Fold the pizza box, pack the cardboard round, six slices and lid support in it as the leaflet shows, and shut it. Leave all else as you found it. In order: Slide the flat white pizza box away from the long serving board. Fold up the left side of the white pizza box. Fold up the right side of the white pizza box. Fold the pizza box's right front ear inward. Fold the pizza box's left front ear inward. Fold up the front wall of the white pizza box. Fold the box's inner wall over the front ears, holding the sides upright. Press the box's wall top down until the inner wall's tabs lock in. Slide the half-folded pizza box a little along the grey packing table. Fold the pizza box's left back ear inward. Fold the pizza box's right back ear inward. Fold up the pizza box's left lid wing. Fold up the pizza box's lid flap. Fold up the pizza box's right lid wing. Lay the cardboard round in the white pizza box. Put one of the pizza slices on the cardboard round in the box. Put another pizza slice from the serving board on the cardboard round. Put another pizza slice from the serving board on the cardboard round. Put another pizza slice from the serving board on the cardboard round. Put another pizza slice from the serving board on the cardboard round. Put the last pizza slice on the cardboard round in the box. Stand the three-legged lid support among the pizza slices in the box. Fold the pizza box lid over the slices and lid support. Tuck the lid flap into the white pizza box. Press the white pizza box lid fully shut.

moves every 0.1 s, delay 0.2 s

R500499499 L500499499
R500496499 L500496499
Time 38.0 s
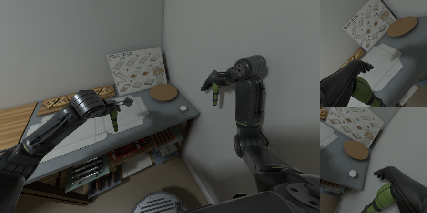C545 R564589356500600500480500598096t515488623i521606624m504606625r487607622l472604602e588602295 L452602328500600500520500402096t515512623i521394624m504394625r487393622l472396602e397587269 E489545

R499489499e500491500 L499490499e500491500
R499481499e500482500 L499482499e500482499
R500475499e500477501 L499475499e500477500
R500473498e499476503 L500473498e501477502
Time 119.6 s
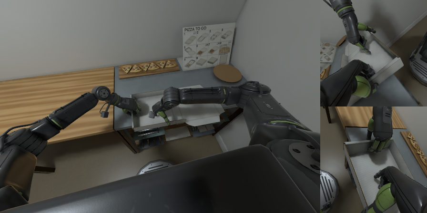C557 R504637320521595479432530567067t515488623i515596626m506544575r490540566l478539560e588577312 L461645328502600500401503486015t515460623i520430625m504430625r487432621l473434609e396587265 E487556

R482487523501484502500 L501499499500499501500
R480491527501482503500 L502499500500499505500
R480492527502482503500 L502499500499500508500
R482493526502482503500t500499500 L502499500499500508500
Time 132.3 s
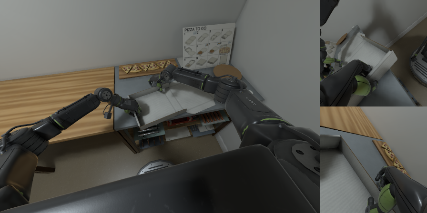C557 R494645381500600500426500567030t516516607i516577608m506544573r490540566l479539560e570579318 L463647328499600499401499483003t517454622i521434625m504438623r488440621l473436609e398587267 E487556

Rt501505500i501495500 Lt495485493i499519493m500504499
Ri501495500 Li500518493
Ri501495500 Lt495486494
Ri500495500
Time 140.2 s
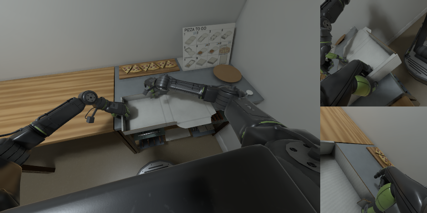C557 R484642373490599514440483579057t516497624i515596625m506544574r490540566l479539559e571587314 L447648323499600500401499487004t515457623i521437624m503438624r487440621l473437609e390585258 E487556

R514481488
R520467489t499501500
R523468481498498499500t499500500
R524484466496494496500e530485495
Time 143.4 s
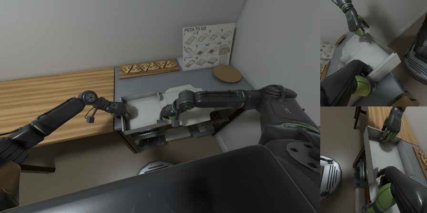C557 R514642312524597490411526538057t515498624i515597625m506544574r490540566l479539559e600577306 L446648323499600500401499487004t516457623i521438624m504439624r487441620l473437609e389584258 E487556

R496500487
Ri501499500
Ri501499501
R500499499
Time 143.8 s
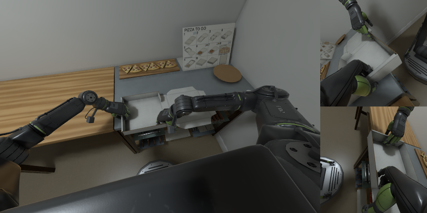C557 R513642308524597490411526538058t515498624i514597625m506544574r490540566l479539559e598579306 L446648323499600500401499487004t515457623i521438623m503438624r487440621l473437609e389584259 E487556

R501496503i501498501
R504492510
R508481515
R512467517i500499500
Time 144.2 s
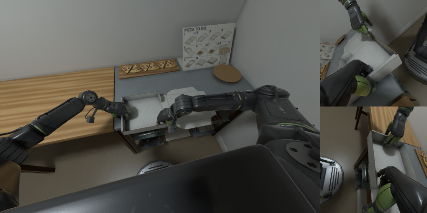C557 R514639311524596490411526538057t515498624i515596626m506544574r490540566l479539559e599577306 L446648323499600500401499487004t515457623i521438623m503438624r487440621l473437609e389584259 E487556

R512468513
R506483505 Lt502481492i499512496r501504499
Ri500501500
hold
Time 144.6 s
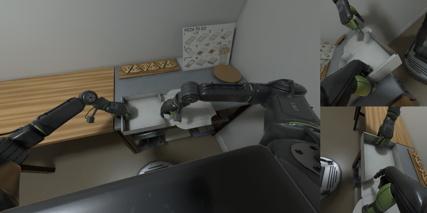C557 R518629315524597490411526538056t515498624i515595626m506544574r490540566l479539559e603571306 L446648323499600500401499487004t515457623i521438623m503438624r487440621l473437609e389584259 E487556

R500500500
hold
hold
hold
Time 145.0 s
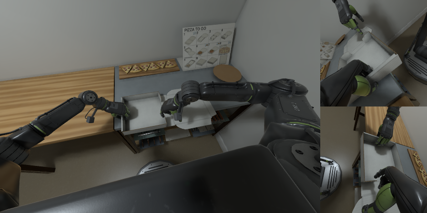C557 R518629316524597490411526538057t515498624i515596626m506544574r490540566l479539559e603571306 L446648323499600500401499487004t515457623i520438624m503438624r488440621l473437609e389584259 E487556

hold
R516499513501505500500t500508498i500491496 L499502499t501491496i500506498m500501499r500502499
R532499526501509501500t500512492i500489492 L499500499t500501500i500501500m500501500r500501500
R538498530501511502500t500514486i500487487 Lt500502500i500498500m500498500r500498500l500498500
R539497530501511502500t501512489i500491493 L499496499t500504500i500496500m500496500r500496500l500495500
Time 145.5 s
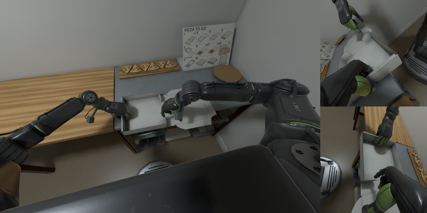C557 R523629320524597490413526542050t515502623i515590624m506544574r490540566l479539559e609568302 L447648323499600499401499487005t515457623i520437624m503438624r488439621l473437609e390584259 E487556

R538498529501511501500t500511498i501488497m500500498r500501498l500500499 L499479499t500517501i500488501m500489501r500491500l500490500
R538499529501511501500t500501496i500498493m500499500r500501500l501500500 L501460500t500529500i500476501m500479501r500484500l500487500
R537498529501511501500t498499496r500500501 L507455500500497499500t500524501i501483501m500486501r500488501l500488500
R534498527501510501500t500497494i500504494m500500501l500500501e510489490 L514459499501494498500i501493500m501493500r500489500l500492500
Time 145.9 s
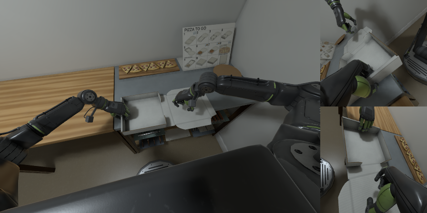C557 R541629335518597487422523558026t516518613i516575613m506544573r490541565l479539559e618564293 L446639323499600499401499487032t515473624i520425625m503427625r488430621l473428609e387581258 E487556

R521499516501506501500e505493495 L522473499502490496500t500504500i501504500l500494500
R507499505 L530488499502486495500r500496500
L534496498502485494500
L535498498503485494500
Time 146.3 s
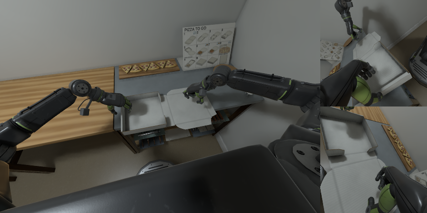C557 R551629343515598486428521566030t515516607i516579607m506544574r490540566l478539560e621561290 L454627323503600501403503475053t515487624i521418625m504419625r488420621l473419609e386578258 E487556

L534498497503485494500
L534497497503485494500e507508504
L535497497503485494500
L533497497503486494500
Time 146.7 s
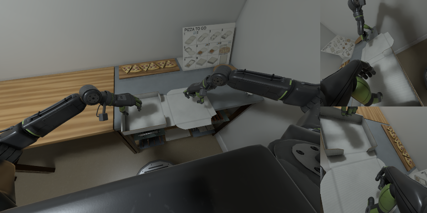C557 R551629343516598486428521566030t515516607i516579607m506544574r490540566l478539560e621561290 L470627323510599507412512454052t515487624i521420625m504420625r488419622l473417609e389582259 E487556

L520497498502491496500
L506498499
L499500499500499500500
hold
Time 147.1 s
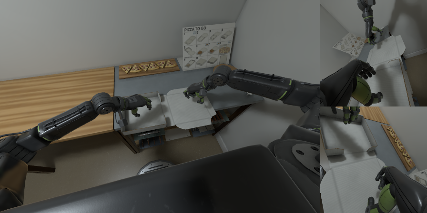C557 R550629343516598486428521566030t515516607i516579607m506544574r490540566l478539560e620561290 L481626323515598512422520440052t515487624i521420625m504420625r488419622l473417609e392587260 E487556

L499499498
hold
hold
R499498499 L498499499
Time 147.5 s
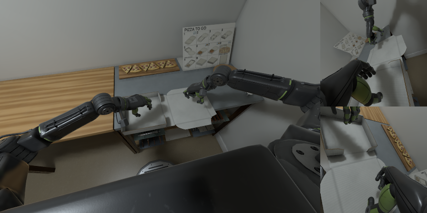C557 R551629343516598486428521566030t515516607i516579607m506544574r490540566l478539560e621561290 L481626323515598512422519440052t515487624i521420625m504420625r488419622l473417609e392587260 E487556

R498498499
hold
hold
hold
Lt500501500i500498500m500501500
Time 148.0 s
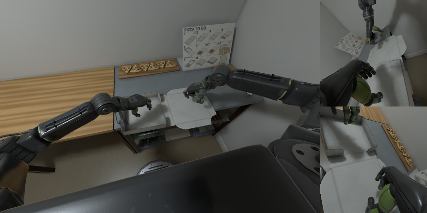C557 R550629343516598486428521566030t515516607i516579607m506544574r490540566l478539560e620561290 L481626323515598512422519440052t515487624i521420625m504420625r488419622l473417609e392587260 E487556

Lt500506501i499492501m500510497r500506498l500501500
Lt500515501i496484501m500528480r501526487l502517498
Lt500521500i495482500m501534461r502538468l506537484
Lt500519498i495483497m502525456r502532453l506541462
Lm502510473r502516462l503526457
Lm501503490l501507468
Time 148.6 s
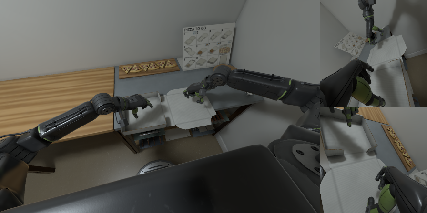C557 R550629343516598486428521566030t515516607i516579607m506544574r490540566l478539560e620561290 L481626323515598512422519440065t515507624i516400625m505455588r489457590l478454593e392587260 E487556

Lm500500495l501500488
Lt500501500i500499500r500500495l501500495
Ll500500497
Lr500500498l500500498
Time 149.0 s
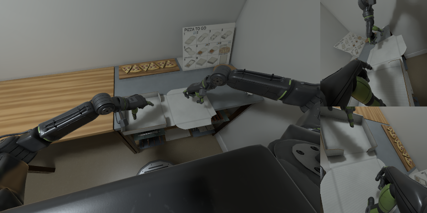C557 R550629343516598486428521566030t515516607i516579607m506544574r490540566l478539560e620561290 L481626323515598512422519440071t515512623i515394623m506457575r490460570l479462562e392587260 E487556

Lr500500499l500499499
R499500501 L501499498t500496501i500508502
R498504518 L519501497501499499500t500489501i500517499
R496508537499501499500 L541503496501499498500i500516498
R494511547 L552505495502499498500t500488499i500513492
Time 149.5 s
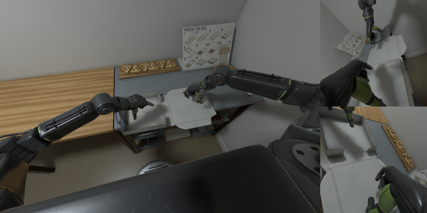C557 R550629344516598486428521566030t515516607i516579607m506544574r490540566l478539560e619562292 L482626323515598512423520440067t515510624i515398625m506456574r490460567l479461560e394589262 E487556

R494511549499500499500 L553507495502498498500t500489494i501512484
R494510549500500498500 L552506495502497497500t500487487i500506491
R494511548500500498500 L551504493503498497500t501488484i500503492
R494513545 L550505493503498497500t501492493i500502498
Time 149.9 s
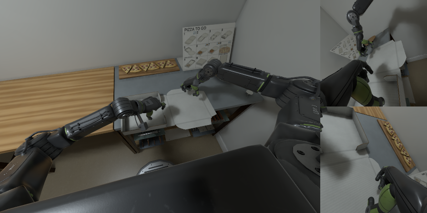C557 R547635368518597483429524566031t515516607i516579607m506544574r490540566l478539560e605567304 L508629321519597515425524438038t515491619i516421611m506456574r490460567l479461560e411600268 E487556

R495516541500500499500 L549507494503498497500t500492502i502511494m500500498r500499498l500500498
R497522528e464509517 L550507494502498498500t500500498i501501498m501500500r500499500l500501500
R499525512 L551507495502498498500t500496496i501503498m500500499r500500499l500500499
R501517503 L548511494503498497500t500503495i499494501m500500501r500500501l500500501e543509498
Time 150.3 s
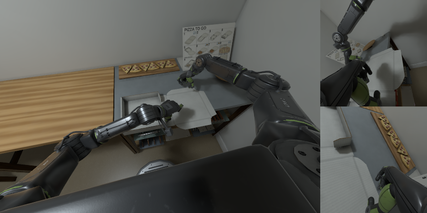C557 R546642384519596481429526565031t515516607i516579607m506544574r490540566l478539560e588572314 L527632320521596519428528437026t516482613i517427607m506456573r490460566l479461559e432608270 E487556

L541518493t500502497e532501502
R499499499501500499500 L525528494502499499500t500503499e516495507
L509535496e505500501
R498501499 L500529498500500499500
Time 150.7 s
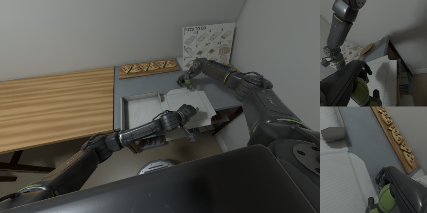C557 R546648386519597482429526565031t515516607i516579607m506544574r490540566l478539560e585574315 L547639318523595522430532436029t516484607i516422608m506456574r490460566l479461559e445610271 E487556

R499505498 L499517499
R500505497 L499510499
R500502497 L500508499
L500505499
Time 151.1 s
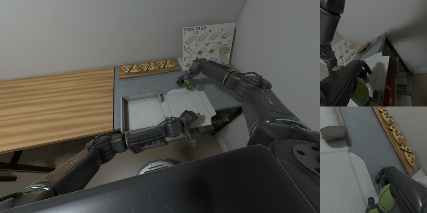C557 R546650386520596482429526565031t515516607i516579607m506544574r490540566l478539560e585575315 L549650317524595522430533436030t516484607i516421608m506456574r490460566l479461560e447611269 E487556

R499499497
R500499493
R502499487t501500500
R503499486
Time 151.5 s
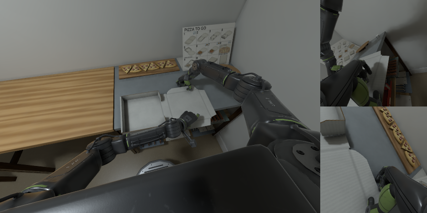C557 R546650385520596483429526565031t515515607i516579607m506544574r490540566l478539560e586575314 L549651318524595522430532436030t516484607i516421608m506456574r490460566l479461560e447612268 E487556

R503500487 L500499499
R501499492 L499492499
R499499496i500499500 L498483500
L496469506498499501500e497482521
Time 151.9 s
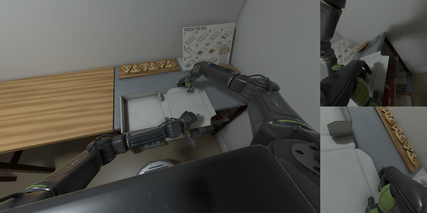C557 R547651380520596483429526565031t516515607i516579608m506544574r490540566l478539560e591575312 L549651317524595522430532436030t516484607i516421608m506456574r490460566l479461560e447611269 E487556

L493460513496498504500e497467535
L488471522492496508500e501462537
L483489529488495511500e505459534
R500498499 L480498532487494512500e508462528
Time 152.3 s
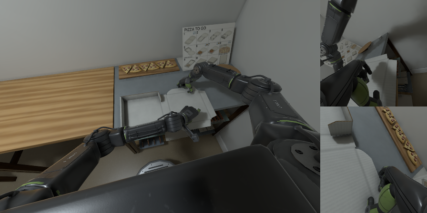C557 R547651380520596482429526565030t516515607i516578608m506544574r490540566l478539560e591575312 L546638323517597516431524432030t516484607i516421608m506456574r490460566l479461560e446600281 E487556

L479498533488494512500
L479502533488494512500
L481506531488494511500e523477512
L487519522491496508500e523487505
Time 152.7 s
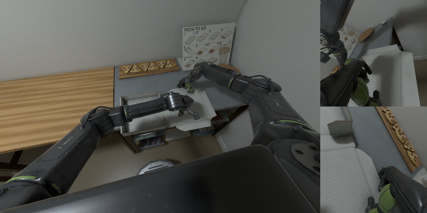C557 R547651380520596482429526565030t516515607i516578608m506544574r490540566l478539560e591575311 L537638336501600500435500424030t516484607i516421608m506456574r490460566l479461560e450586290 E487556

L494532511496498504500e521503496
L498532502499499502500e515510493
L498523499
L498515498
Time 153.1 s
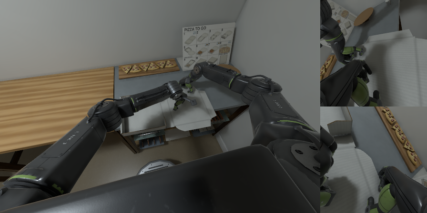C557 R547651380520596482429526565030t516515607i516578608m506544574r490540566l478539560e591575311 L532649343490599487440484422030t516484607i516421608m506456574r490460566l479461560e458585290 E487556

L497515497
R499497498503500503500
R500496497506500506500 Li499496505
R500494497505500506500 L496511495i499495506
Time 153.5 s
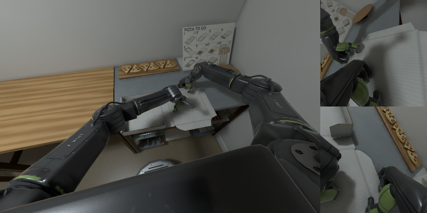C557 R547651380518597484429524566031t516515607i516580609m506544574r490540566l478539560e593575311 L533652345492599490439487421029t516484607i517425604m506456574r490460566l479461560e459586289 E487556

R500491496504499504500i501497498 Li498493506
R500488494504499504500i501496497 Li498492507
R500486491505500505500i501495497 Li498491507
R501488488505500506500 Li498490507
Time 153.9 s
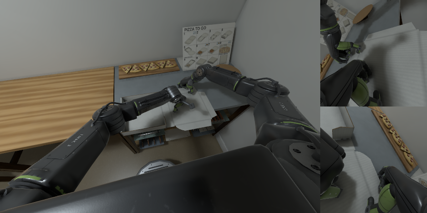C557 R547649379513599489427517567032t516515607i515581609m506544574r490540566l478539560e598575307 L533652345493599490439488421028t516484607i517426604m506456574r490460566l479461560e458586289 E487556

R502490486505500506500i501494497 Li498489507
R502493484
R502496484i502493496 Li498488507
R502499484499499500500i502492496 Li498487506
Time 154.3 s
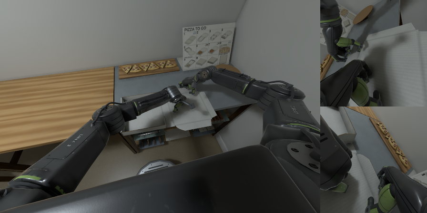C557 R548646375506600496427507568032t516515607i515581608m506544574r490540566l478539560e606573302 L533652345493599490439488421028t516484607i517425606m506456574r490460566l479461560e458586289 E487556

R502502483
R503505484498499499500 Li498486506
R503508484498499498500i502492498
R502510485497499496500i502491498 Li498485506
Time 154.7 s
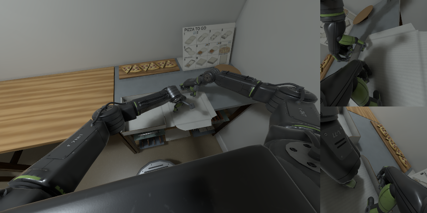C557 R549645370505600496427507568032t516515607i516581607m506544574r490540566l478539560e609573299 L533652345493599490439488421029t516484607i516425606m506456574r490460566l479461560e459586290 E487556

R502512487495499495500
R502512490494500495500i501491499 Li498484506
R502512493495500495500
R501511495496499496500i500496501
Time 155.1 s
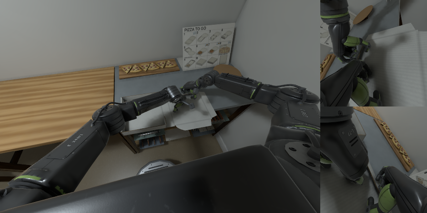C557 R550648366511599491428514568029t516515607i517575605m506544574r490540566l478539560e609573300 L533652345493599490439488421029t516484607i516424606m506456574r490460566l479461560e459587290 E487556

R502509496i500499502
Ri500501503 Li497484505
Ri499503503
R502497499502500502500i499504503 Li497483505
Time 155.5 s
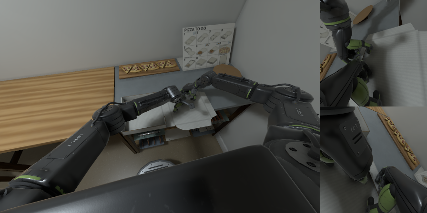C557 R550650365513598488428518567027t516515607i517572605m506544574r490540566l478539560e607574302 L533652346493599490439488421029t516484607i516424606m506456574r490460566l479461560e459587290 E487556

R502487503506500506500i499505503e511492492
R500482510505500505500i499505502
R497480517i499505501
R496474522
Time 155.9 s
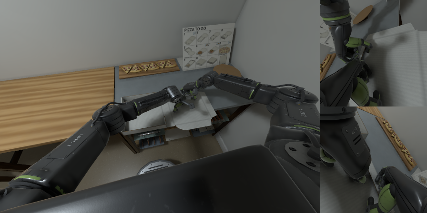C557 R550646367508600494427510567029t516515607i516576608m506544574r490540566l478539560e610572300 L533652346493599490439488421030t516484607i516423606m506456574r490460566l479461560e459587290 E487556

R497467524
R499477515500500500500i500499499
R500491505 Li497483505
hold
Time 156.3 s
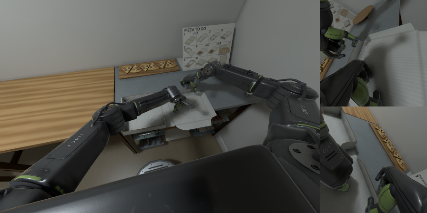C557 R548634376507600494427509567031t516515607i516579608m506544574r490540566l478539560e607569304 L533652345493599490439488421029t516484607i516423606m506456574r490460566l479461560e459587290 E487556

hold
hold
hold
R500501500
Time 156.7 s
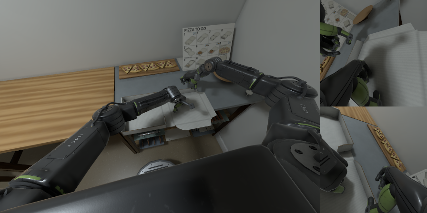C557 R548634376507600495427509567030t516515607i516578608m506544574r490540566l478539560e607569304 L533652346493599490439488421029t516484607i516423606m506456574r490460566l479461560e459587290 E487556

R500501501
Li498482505
hold
Li497482505
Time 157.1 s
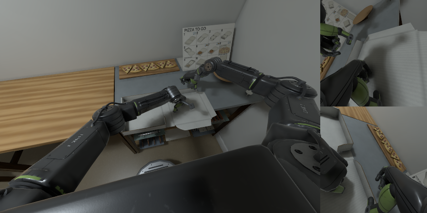C557 R548634377507600495427509567030t516515607i516578608m506544574r490540566l478539560e606569304 L533652345493599490439488421030t516484607i516423606m506456574r490460566l479461560e459587290 E487556

hold
R508500495502503502500
R523500483505508504500
R535499474508512506500
R539498471510514507500
R540499470510514507500
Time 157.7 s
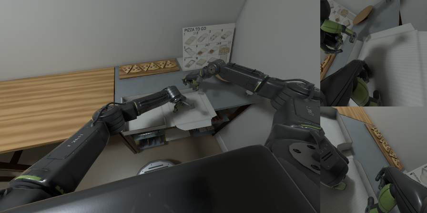C557 R555634372503600499432502574030t516515607i516578608m506544574r490540566l478539560e617567294 L533652345493599490439488422029t516484607i516423606m506456574r490460566l479461560e459587290 E487556

R539500469509513507500
R532501471508511506500
R519502478505507505500
R511503485504505503500 Li498482505
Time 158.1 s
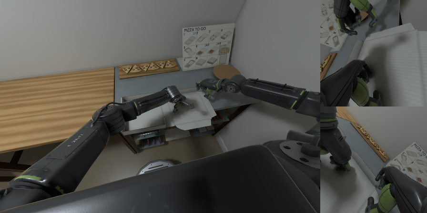C557 R572634359494599515450484585030t516515607i516578608m506544574r490540566l478539560e629557275 L533652346493599490439488421030t516484607i516423606m506456574r490460566l479461560e459587291 E487556

R509503488503504502500
R509503487503504502500
R510502488503504501500
R509503487503504502500
